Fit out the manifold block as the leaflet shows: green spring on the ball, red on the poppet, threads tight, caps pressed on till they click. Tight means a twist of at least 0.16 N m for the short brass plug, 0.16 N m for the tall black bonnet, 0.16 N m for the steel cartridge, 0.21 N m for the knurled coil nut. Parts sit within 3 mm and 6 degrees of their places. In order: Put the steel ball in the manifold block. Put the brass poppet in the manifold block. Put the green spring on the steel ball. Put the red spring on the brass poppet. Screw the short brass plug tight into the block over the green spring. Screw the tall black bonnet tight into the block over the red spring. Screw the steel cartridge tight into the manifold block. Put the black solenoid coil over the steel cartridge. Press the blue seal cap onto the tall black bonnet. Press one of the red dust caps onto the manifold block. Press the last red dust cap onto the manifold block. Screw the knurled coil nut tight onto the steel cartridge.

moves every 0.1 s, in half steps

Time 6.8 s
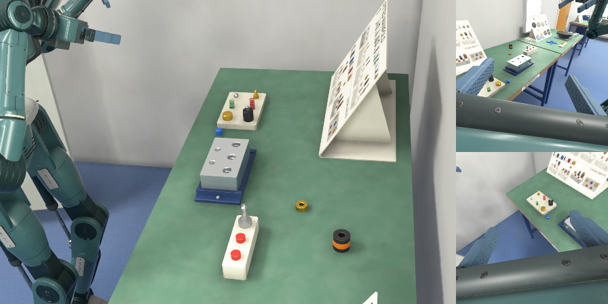C535 R421639567560550562573496432110e377670486 L417657671538509408408516464110e339696701

hold
R500504500 L500506500
R500516500e500518500 L500518500e500518500
R500534500e501534502 L500532500e501534502
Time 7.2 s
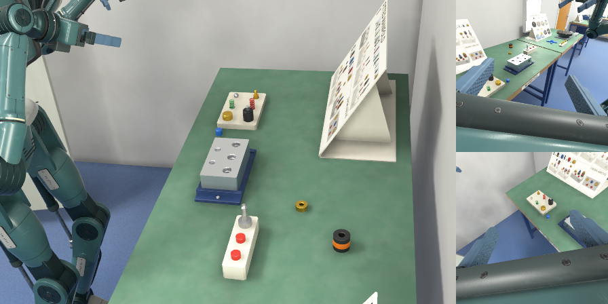C535 R421642567560550562573496432110e376671486 L417660671538509408408516464110e339697701

R500546500e497546500 L500546500e499544498
R500552500e492548499 L500552500e496544495
R500548500e493546498 L500550500e498544497
R500544500e497544500 L500544500e500542500
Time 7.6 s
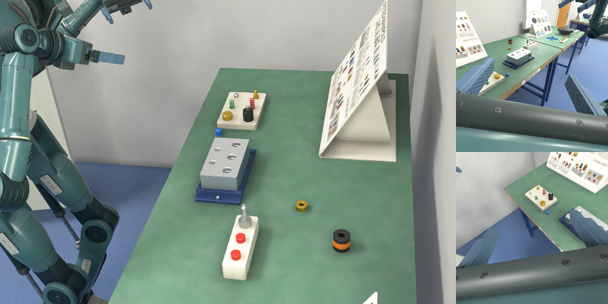C535 R421653567560550562573496432110e375681486 L417670671537509408408516464110e338707700

R500538500e503540500 L500538500e501540502
R500538500e503538500 L500536500e501540502
R500540500e503540500 L500538500e501540502
R500534500e506536501 L500534500e504540505
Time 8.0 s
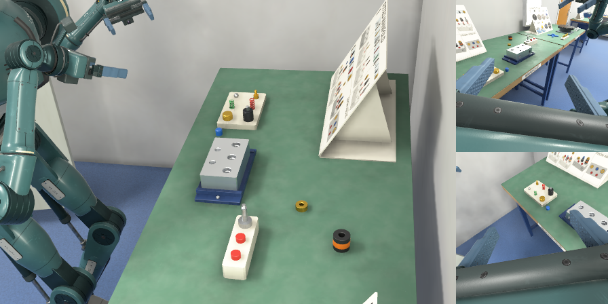C535 R421661567560550562573496432110e376690486 L417678671538509408408516464110e338716700

R500518500e510522503 L500518500e505528506
hold
hold
hold
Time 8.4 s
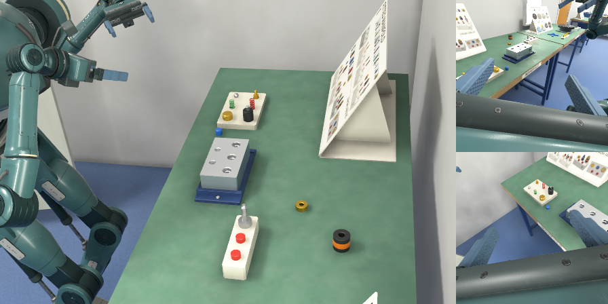C535 R421662567560550562573496432110e377693487 L417679671538509408408516464110e339719701

hold
hold
L500502500 B502498502
B508493507
B517487513
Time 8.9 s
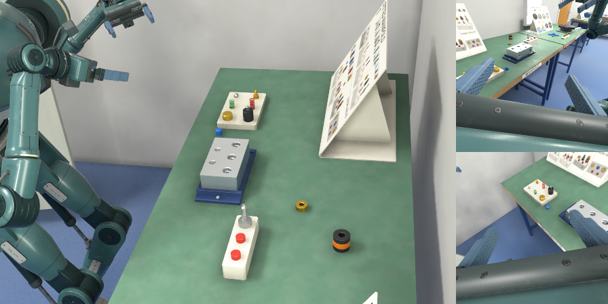C535 R422662567560550563574496433110e379693486 L418680671538509408408516463110e339719700

B526480520
B533475525
B538471529
B541468532
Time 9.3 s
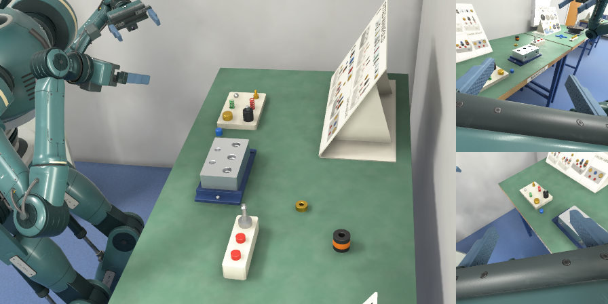C535 R435662561555550567578496438110e398693477 L424680664545509411411516457110e343719688

B543467533
B544467533
B541469532
B538471530
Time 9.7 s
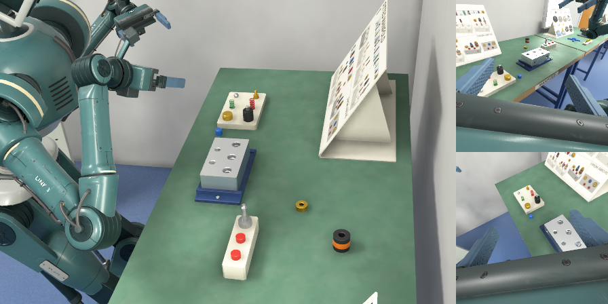C535 R455662554548550572584496446110e426693466 L433680655553509416416516448110e350719671

B532475525
B525481520
B517487514
B509493507
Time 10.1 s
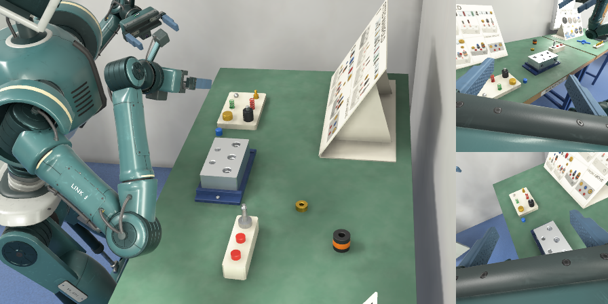C535 R467663550543550575587496452110e444693462 L439680650559509419419516443110e355719661

hold
hold
hold
hold
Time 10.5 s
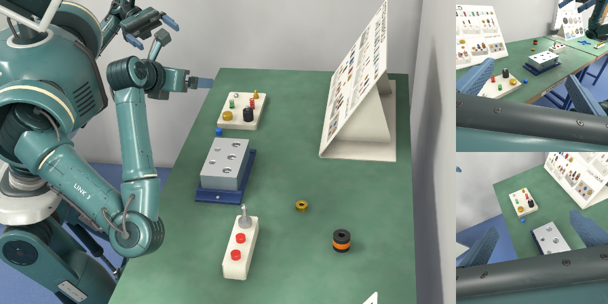C535 R468662550543550575588496452110e444693461 L439680650559509420420516443110e356719660

hold
hold
R502502496500502500500 L503502500500498500460
R512514480500510503500 L520514499501488507460
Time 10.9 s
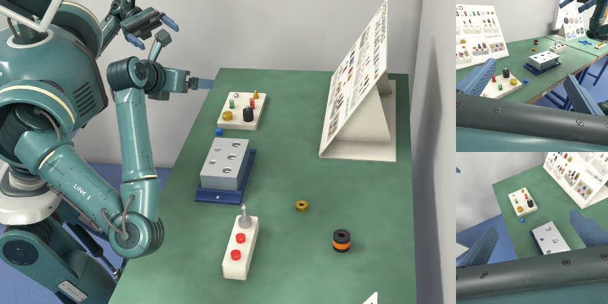C535 R468663550544550574587496451110e444693461 L440680650560509421420516442101e356719660

R526526462498522504500 L536526497503478513460
R535534447498530504500 L546534497504474518460
R537536440497532505500 L552536497502472519460
R539538436498532507500 L552536497502470519460
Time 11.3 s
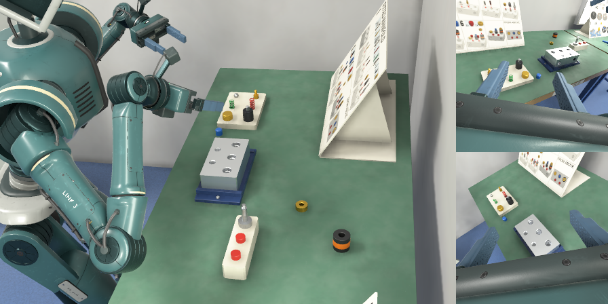C535 R475670538557554562574499433110e436695454 L450688649572519434432507427065e354719659

R540540438498534507500 L550538499505468519460
R537540437498534507500 L550538499505468519500
R537540437497534505500 L550536499503470520500
R537540437497534505500 L548536500503470520500
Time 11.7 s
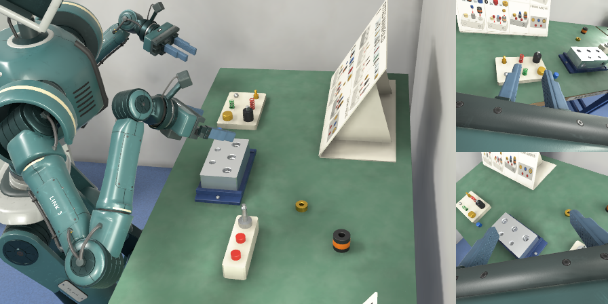C535 R483679524568557546555500417110e426697447 L461695649582532452449501414029e353717661

R539538436497534505500 L548538500504470518500
R539538436498534507500 L547538498504470518500
R536540436498534507500 L547538498503470520500
R536540436497534505500 L546536500503470520500
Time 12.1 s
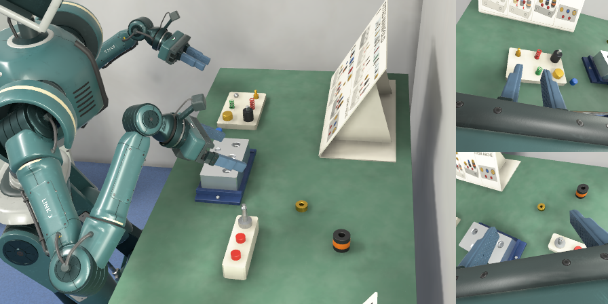C535 R491688510574561526532501405110e419698444 L472704649585545471469497405029e358715666

R534538440497532505500 L546536500502470519500
R529532449497526505500 L546538500504470518500
R520524461498520504500 L546538500505468519500
R509512480500512503500 L544536501503470520500
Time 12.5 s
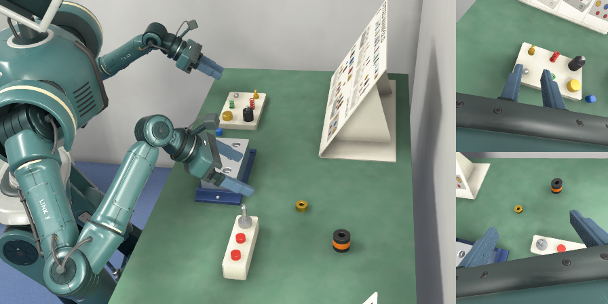C535 R497694500576564512515500401110e416699443 L482712648582557492492497400029e371718669

R502504493 L543536499502470519500
L543536499504470518500
L540536499504472518500
L530536499504478515500
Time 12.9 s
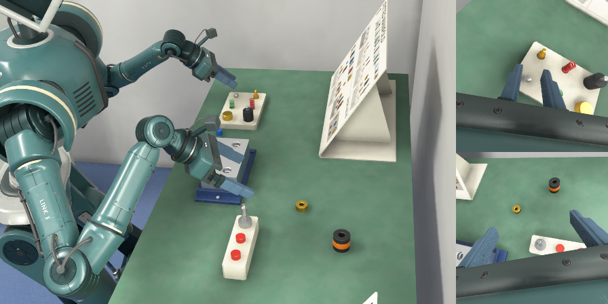C535 R497694500575565511514500401110e416699443 L491720648573567510514499401029e388722666

L519536498502486509500
L508522497
hold
hold
hold
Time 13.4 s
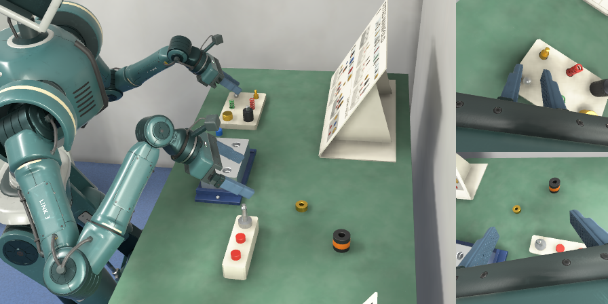C535 R497694500575565511514500401110e416699443 L492723648571569513518500402029e392723664

L498512504
L497524505498500501500
L498526504
L500522500
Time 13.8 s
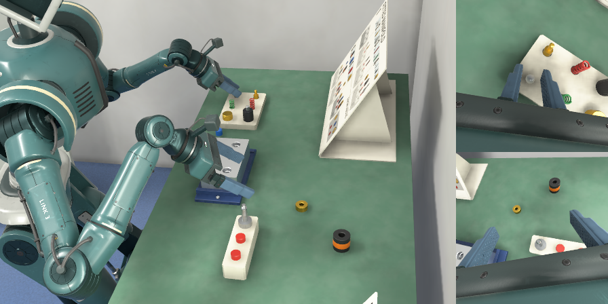C535 R497694500575565511514500401110e416699443 L492727649571570513518500402029e389724663

L502512499
L500504500
hold
L500502500501500502478
hold
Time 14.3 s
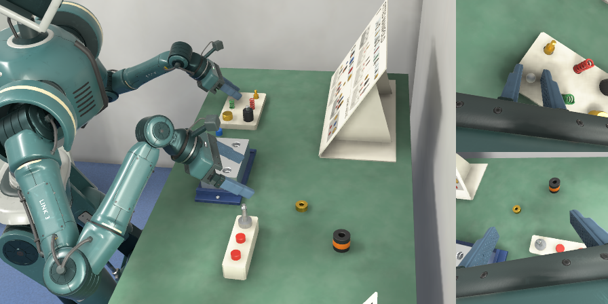C535 R497694500575565511514500401110e416699443 L492729649571570513518500402029e389724663

L500502500500500500500
hold
hold
hold
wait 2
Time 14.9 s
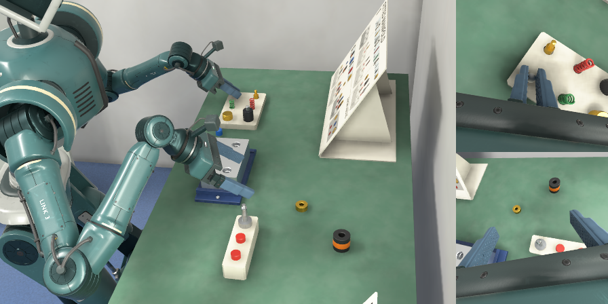C535 R497694500575565511514500401110e416699443 L492729649571569513518500402013e389724663

L500478497
L501452492500502500500
L503436475500508500500
L503440452500514500500
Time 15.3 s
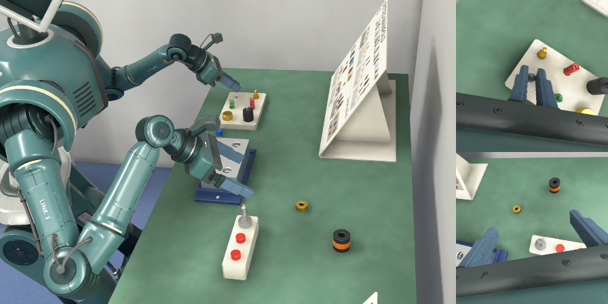C535 R497694500575565511514500401110e416699443 L492720646571570511515500401013e394723664

L502458425500520500500
L501478405500526500500
L502490393500530500500
L501494389499532498500
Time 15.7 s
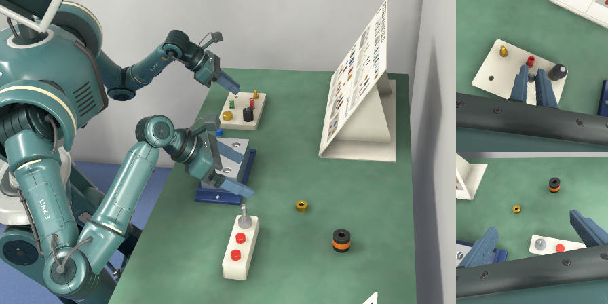C535 R497694500575565511514500401110e416699443 L492714627572570499498501400013e403723661

L501494389497532500500
L500496390498532501500e542510459
L500496390500532500500e542508454
L500496390500532500500e541506455
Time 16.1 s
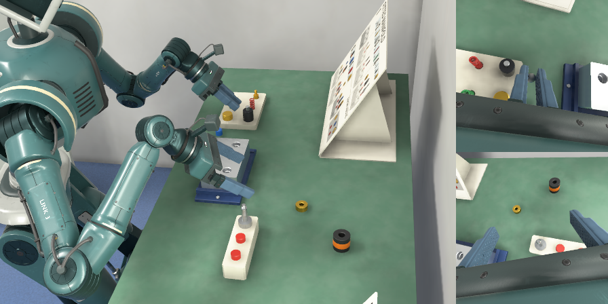C535 R497694500575565511514500401110e417699443 L492714603569570482474501403013e412724652

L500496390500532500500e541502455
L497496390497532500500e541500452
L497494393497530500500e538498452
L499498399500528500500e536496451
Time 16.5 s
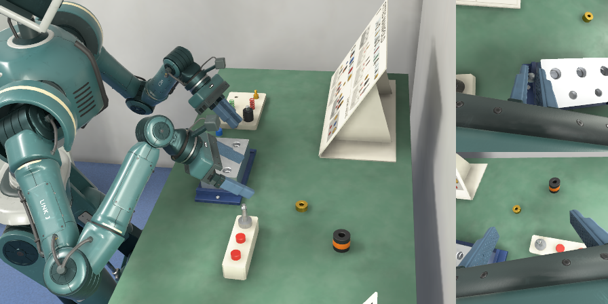C535 R497694500575565511514500401110e417699443 L492713579563570466453500412013e421724642

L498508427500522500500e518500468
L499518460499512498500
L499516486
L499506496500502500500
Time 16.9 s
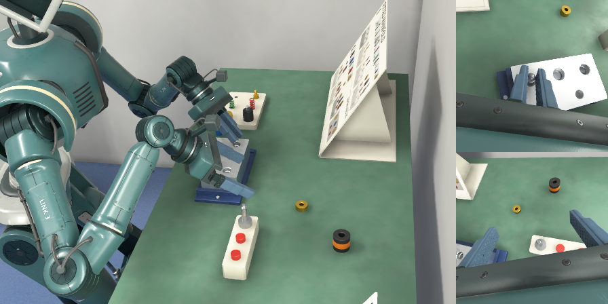C535 R497694500575565511514500401110e416699443 L492715569560569460444501417013e423725637

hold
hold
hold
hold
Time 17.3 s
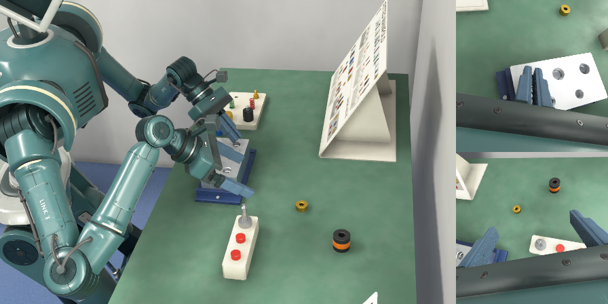C535 R497694500575565511514500401110e416699443 L492715569559570460443501418004e423725637

hold
L500500500500500500532
hold
hold
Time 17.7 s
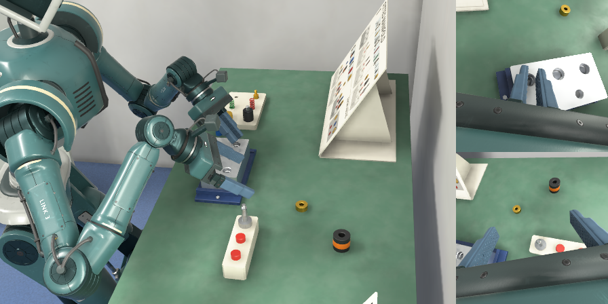C535 R497694500575565511514500401110e416699443 L492715569559570460443501418018e423725637

hold
hold
hold
hold
hold
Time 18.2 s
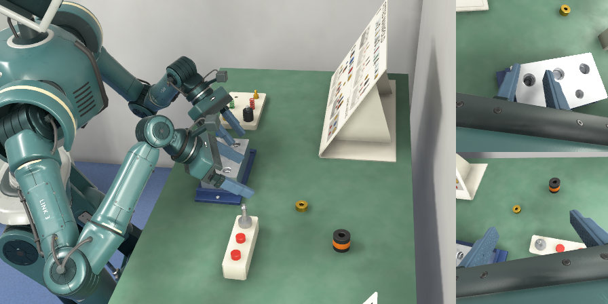C535 R497694500575565511514500401110e416699443 L492715569559570460443501418036e423725637

L504482518500496500500
L508468539499490498486
L516478572499482498500
L520494599499476498500
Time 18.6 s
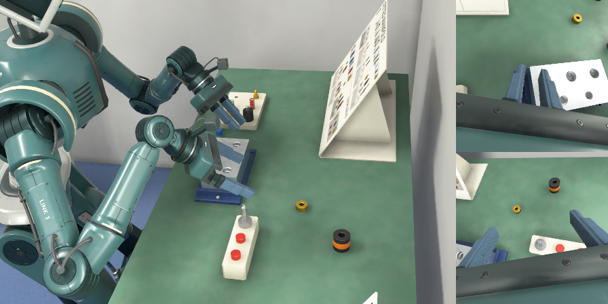C535 R497694500575565511515500401110e416699443 L494711580564569465451501413022e424723641

L523502612499472498500
L523502612500472497500e463500547
L523502612500472497500e462498543
L523502612500472497500e464496541
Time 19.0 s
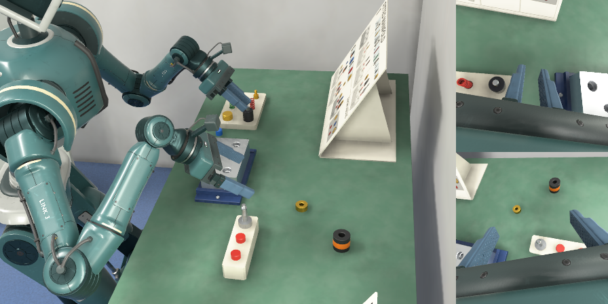C535 R497694500575565511515500401110e416699443 L499711604571567478470500404022e416723652

L522504615500472497500
L522504615500472497500
L520502612500472497500
L520504612500472497500
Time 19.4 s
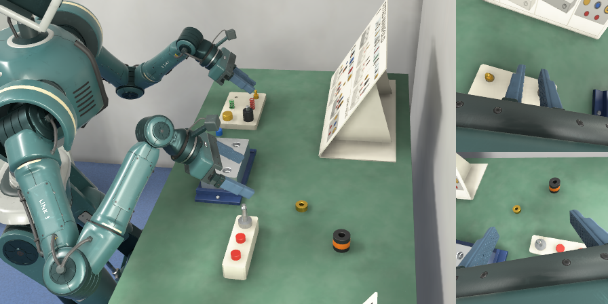C535 R497694500575565511515500401110e416699443 L504712629575566493491500400022e409721660

L519512605500472497500
L516522592500476497500e475502510
L510534558500486497500
L503542523500494500500
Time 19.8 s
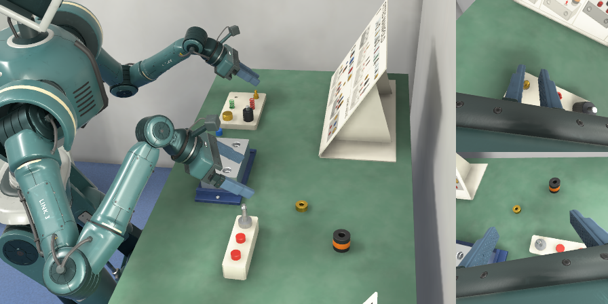C535 R497694500575565511515500401110e416699443 L507717645576564503505500400022e404721664

L499530506
hold
hold
hold
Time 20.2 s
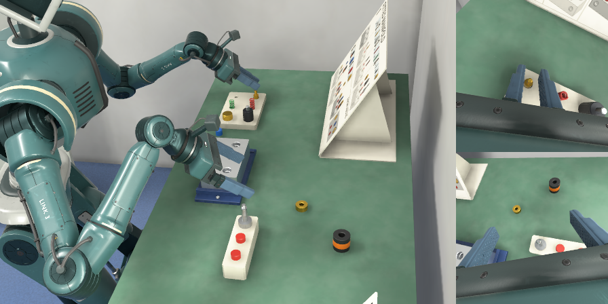C535 R497694500575565511514500401110e416699443 L506720645576565504505500400022e402721663

L500512497
L500522497
L500526500
L500522500
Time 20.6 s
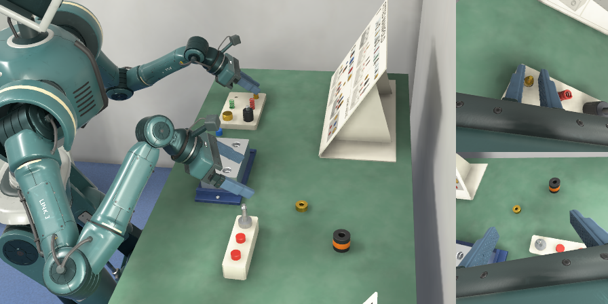C535 R497694500575565511514500401110e416699443 L507724645576565504505500400022e400722662

L500514500
hold
hold
L500500500500500500478
hold
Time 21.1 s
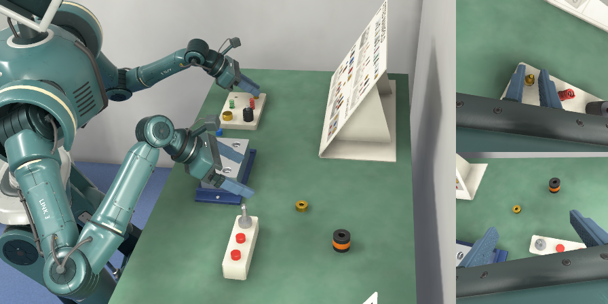C535 R497694500575565511514500401110e416699443 L507725645576565504505500400017e399723662

hold
hold
hold
hold
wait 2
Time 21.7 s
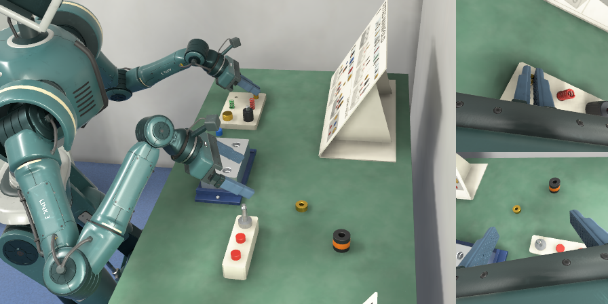C535 R497694500575565511514500401110e416699443 L507725645576565504505500400007e399723662

L500472500
L500444497
L498426488500502500500
L497426477500506500500
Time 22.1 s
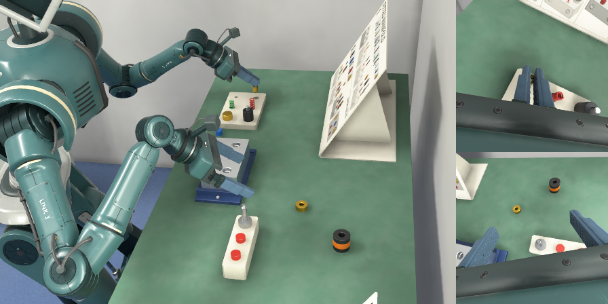C535 R497694500575565511514500401110e416699443 L506716644576565504504500400007e404720664

L492430455499512498500
L488444433500516500500
L485464410500522500500
L482484394500528500500e532508470
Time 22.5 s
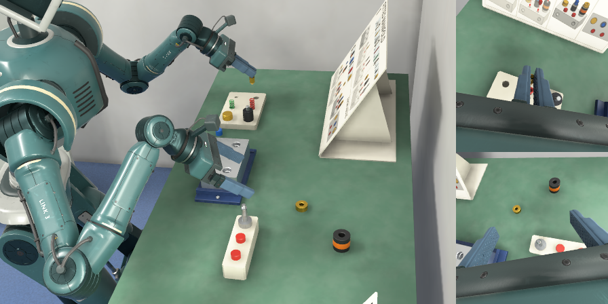C535 R497694500575565511514500401110e416699443 L504703630576564495493500400007e413718662

L479498387500530500500
L478504382498530501500
L478504382498530501500
L476506383499530498500
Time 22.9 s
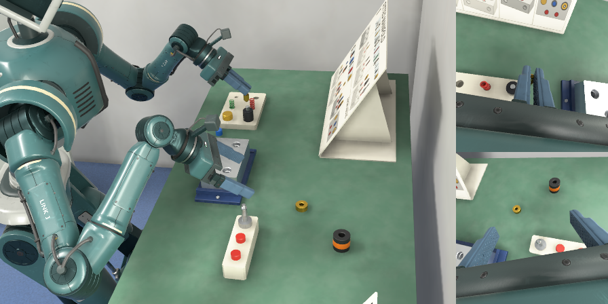C535 R497694500575565511514500401110e417699443 L499704605573565478471500404007e419720654

L476506383499530498500
L478506385498530501500e526510446
L478506385498530501500
L475506382500530500500
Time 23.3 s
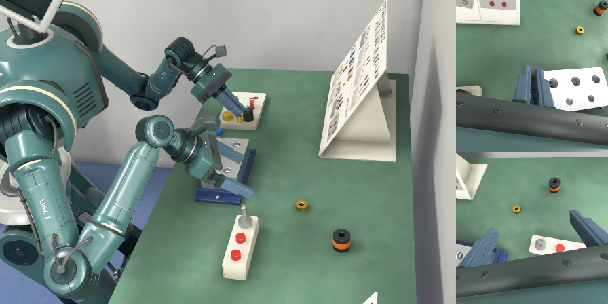C535 R497694500575565511514500401110e417699443 L494705580566565462451500413007e424722643

L475506385500528500500
L477506393500526500500
L482514420498522501500
L490522452498514501500
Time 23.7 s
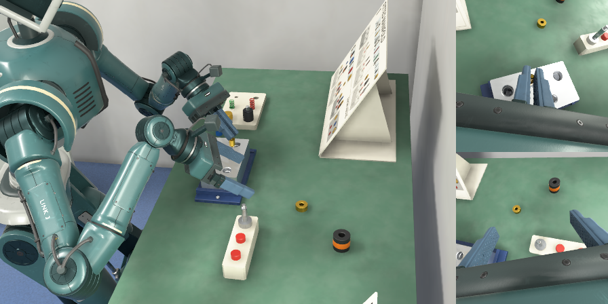C535 R497694500575565511514500401110e417699443 L490707558558565451435500424007e429722633

L495518481
hold
L500500500
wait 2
L500502500500500497500
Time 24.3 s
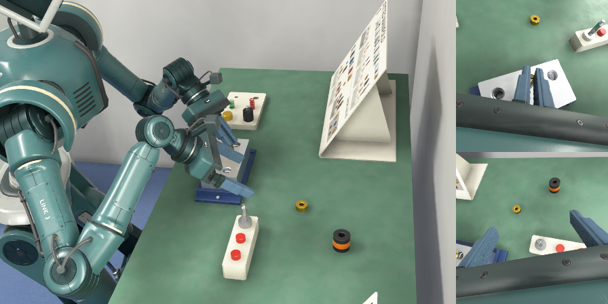C535 R497694500575565511514500401110e417699443 L489710555556565449433500426007e428723632

L500506500
L500512500
L501514502
L500520500
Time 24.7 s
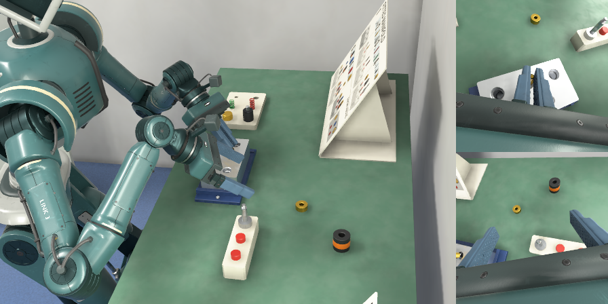C535 R497694500575565511514500401110e417699443 L489712555557564449433500426007e427724633

L500524500e483510501
L498526501
L498522501
L500516500
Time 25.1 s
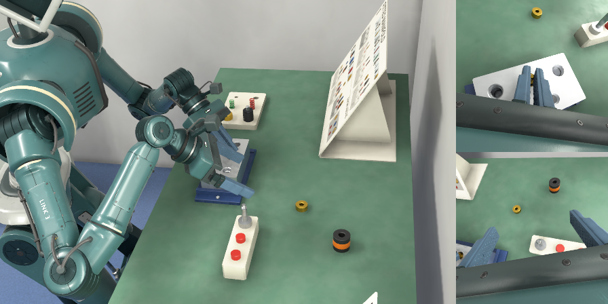C535 R497694500575565511514500401110e416699443 L489717555557565449433501426007e423726634

hold
L500500500
hold
L500500500500500500514
L500500500500500500510
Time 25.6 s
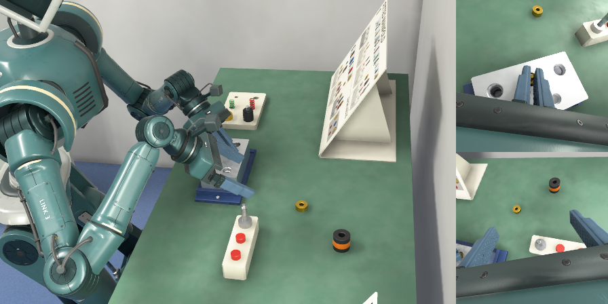C535 R497694500575565511514500401110e416699443 L489718555557565449433501426007e423726634

hold
hold
hold
hold
L499488518500498500505
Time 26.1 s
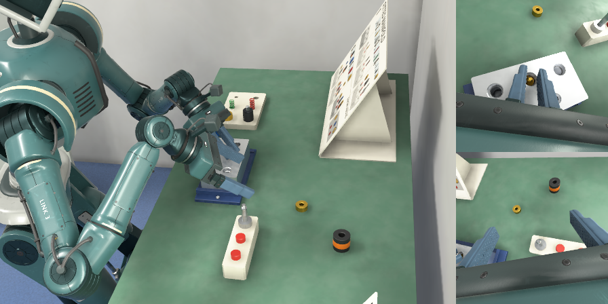C535 R497694500575565511514500401110e416699443 L489718555557565449433501426017e423726634

L500478538500496500510
L498482558500494500500
L499490570501492502500
L497496561501492502500
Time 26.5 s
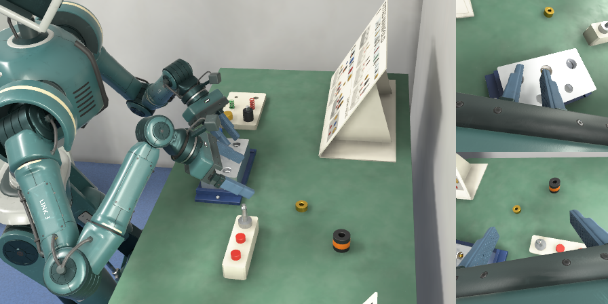C535 R497694500575565511515500401110e416699443 L489714567559565452436501423027e421725642

L499498544500494500500
L499498524
L501498507500500500505
hold
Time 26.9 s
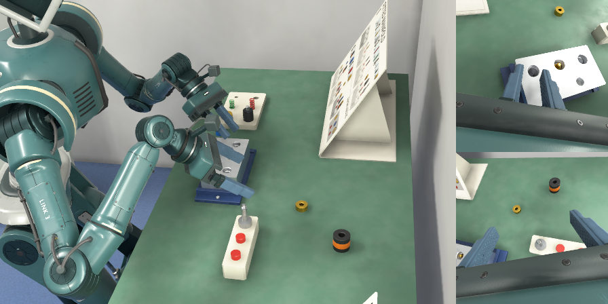C535 R497694500575565511515500401110e416699443 L488714573560565453438500421029e419724646

hold
L500500500500500500497
hold
hold
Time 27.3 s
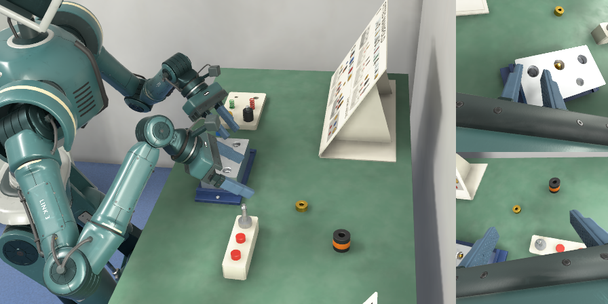C535 R497694500575565511514500401110e416699443 L489714573560565453438500421029e419724646

L500486516500496500500
L500476533501490502500
L501486563501482502500e486498521
L503504587501476502500
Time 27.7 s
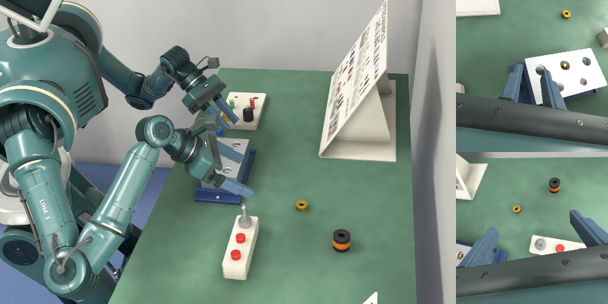C535 R497694500575565511514500401110e416699443 L489711580563565458444500417029e418723649

L501514601501472504500
L502514603501472504500
L501514601502470503500
L500514602502470503500
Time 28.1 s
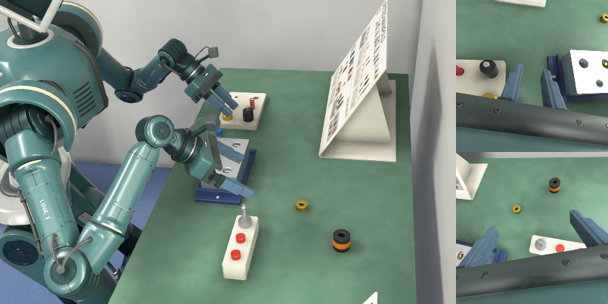C535 R497694500575565511515500401110e417699443 L489713602569567472463500407029e408722659

L500514602502472503500
L501514604502472503500e451490531
L501514601502472503500
L499516592502474503500
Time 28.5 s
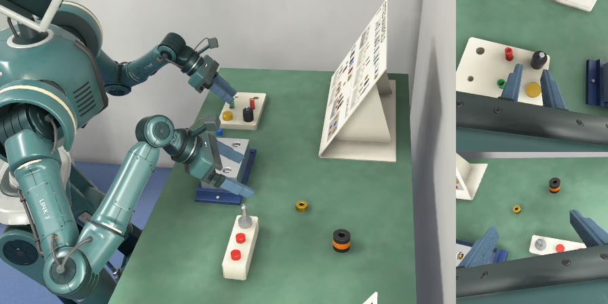C535 R497694500575565511515500401110e416699443 L489716624571569487483500402029e398720667

L499522567501480502500
L500524536501490502500
L500516513500496500500
hold
